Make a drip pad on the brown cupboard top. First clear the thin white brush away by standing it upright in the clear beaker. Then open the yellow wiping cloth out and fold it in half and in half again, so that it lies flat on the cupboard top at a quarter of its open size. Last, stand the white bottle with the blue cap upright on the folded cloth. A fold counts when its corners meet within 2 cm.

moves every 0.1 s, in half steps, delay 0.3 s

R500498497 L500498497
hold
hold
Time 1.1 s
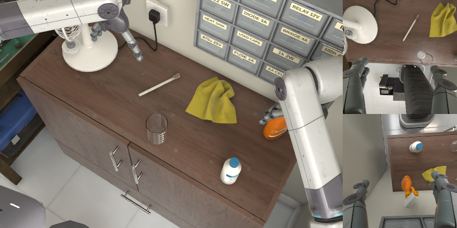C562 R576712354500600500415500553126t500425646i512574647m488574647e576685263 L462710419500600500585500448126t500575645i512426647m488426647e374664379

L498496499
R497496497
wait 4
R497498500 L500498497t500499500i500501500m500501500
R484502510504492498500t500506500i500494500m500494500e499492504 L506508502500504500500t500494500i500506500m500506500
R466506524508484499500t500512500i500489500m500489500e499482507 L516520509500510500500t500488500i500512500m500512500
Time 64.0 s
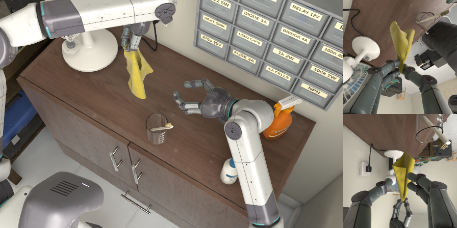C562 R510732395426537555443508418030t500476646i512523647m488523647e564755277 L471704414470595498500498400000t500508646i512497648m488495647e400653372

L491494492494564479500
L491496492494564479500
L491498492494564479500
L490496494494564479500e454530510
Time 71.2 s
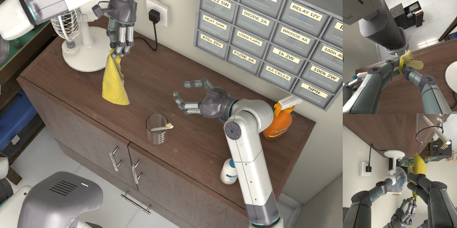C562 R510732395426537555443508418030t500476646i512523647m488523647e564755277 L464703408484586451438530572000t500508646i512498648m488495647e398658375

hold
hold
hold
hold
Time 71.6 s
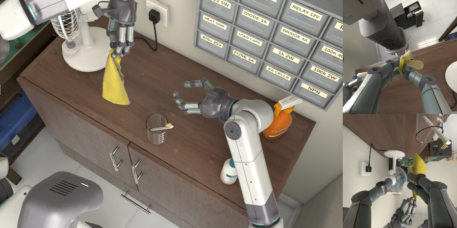C562 R510732395426537555443508418030t500476646i512523647m488523647e564755277 L464703408484586451438530572000t500508646i512498648m488495647e398658375

hold
hold
hold
hold
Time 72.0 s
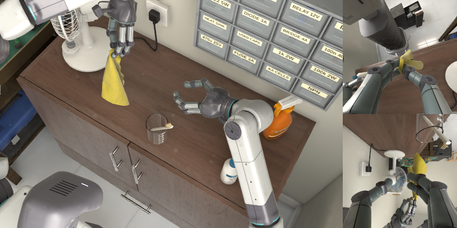C562 R510732395426537555443508418030t500476646i512523647m488523647e564755277 L464703408484586451438530572000t500508646i512498648m488495647e398658375

hold
hold
hold
hold
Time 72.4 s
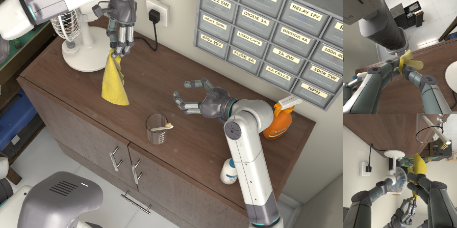C562 R510732395426537555443508418030t500476646i512523647m488523647e564755277 L464703408484586451438530572000t500508646i512498648m488495647e398658375

hold
hold
hold
hold
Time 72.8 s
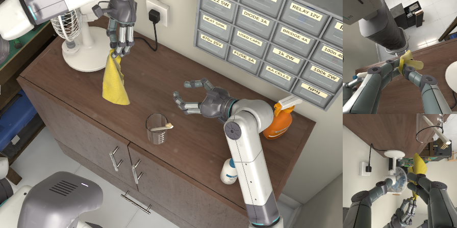C562 R510732395426537555443508418030t500476646i512523647m488523647e564755277 L464703408484586451438530572000t500508646i512498648m488495647e398658375

hold
hold
hold
hold
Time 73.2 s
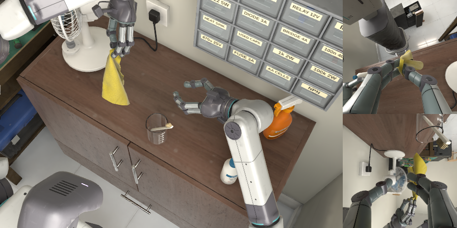C562 R510732395426537555443508418030t500476646i512523647m488523647e564755277 L464703408484586451438530572000t500508646i512498648m488495647e398658375

hold
hold
hold
hold
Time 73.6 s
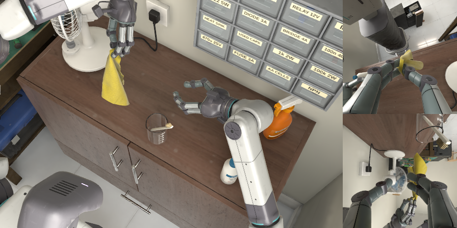C562 R510732395426537555443508418030t500476646i512523647m488523647e564755277 L464703408484586451438530572000t500508646i512498648m488495647e398658375

hold
hold
hold
hold
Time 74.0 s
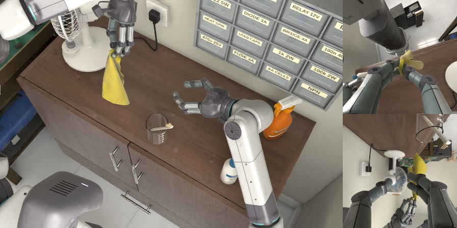C562 R510732395426537555443508418030t500476646i512523647m488523647e564755277 L464703408484586451438530572000t500508646i512498648m488495647e398658375

hold
hold
hold
hold
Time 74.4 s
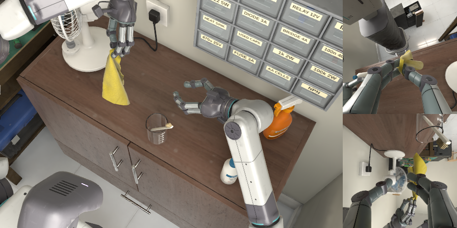C562 R510732395426537555443508418030t500476646i512523647m488523647e564755277 L464703408484586451438530572000t500508646i512498648m488495647e398658375

hold
hold
hold
hold
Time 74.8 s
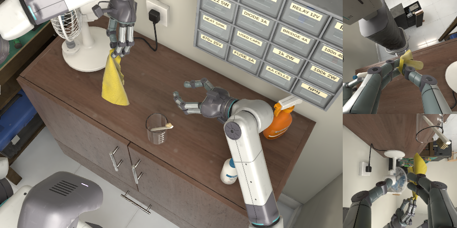C562 R510732395426537555443508418030t500476646i512523647m488523647e564755277 L464703408484586451438530572000t500508646i512498648m488495647e398658375

hold
hold
hold
hold
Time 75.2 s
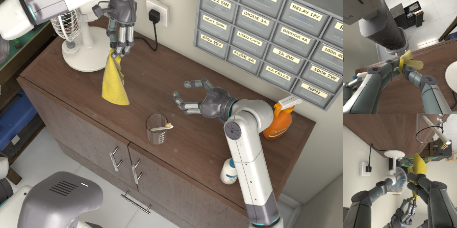C562 R510732395426537555443508418030t500476646i512523647m488523647e564755277 L464703408484586451438530572000t500508646i512498648m488495647e398658375

hold
hold
hold
hold
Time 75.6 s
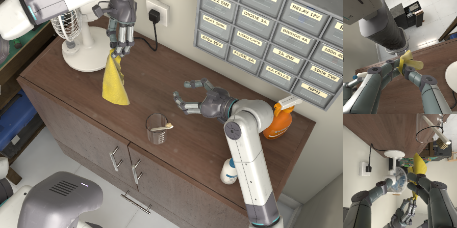C562 R510732395426537555443508418030t500476646i512523647m488523647e564755277 L464703408484586451438530572000t500508646i512498648m488495647e398658375

hold
hold
hold
hold
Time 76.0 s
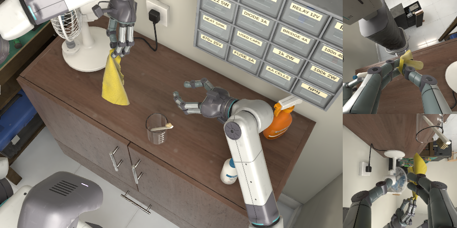C562 R510732395426537555443508418030t500476646i512523647m488523647e564755277 L464703408484586451438530572000t500508646i512498648m488495647e398658375

hold
hold
hold
hold
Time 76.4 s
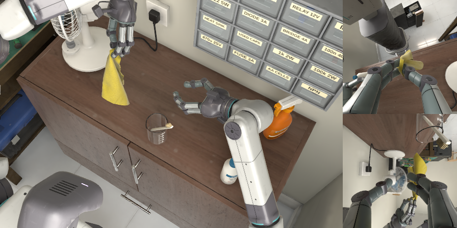C562 R510732395426537555443508418030t500476646i512523647m488523647e564755277 L464703408484586451438530572000t500508646i512498648m488495647e398658375

hold
hold
hold
hold
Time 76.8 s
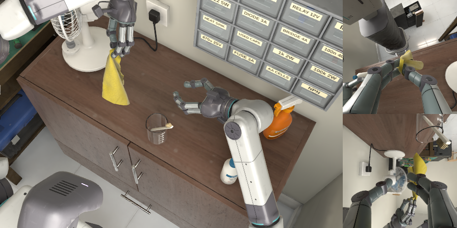C562 R510732395426537555443508418030t500476646i512523647m488523647e564755277 L464703408484586451438530572000t500508646i512498648m488495647e398658375

hold
hold
hold
hold
